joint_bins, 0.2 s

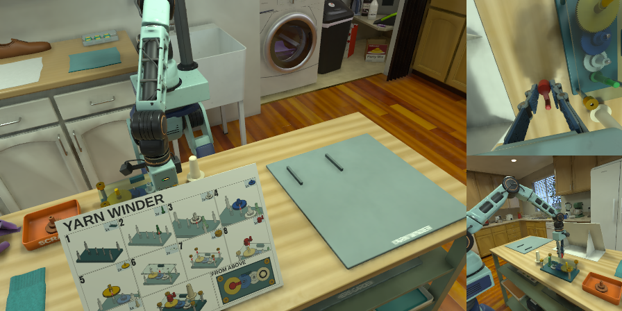R joints 1 48 -19 86 18 50 61, 580 -134 52, 0 0 -100, -100 -5 0, 29. Torso joints 381. Base. Camera 1270 -192 740, -74 28 -61, 39 92 -6

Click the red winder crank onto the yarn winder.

128 128 128 128 128 128 128 35 128 128 128 128
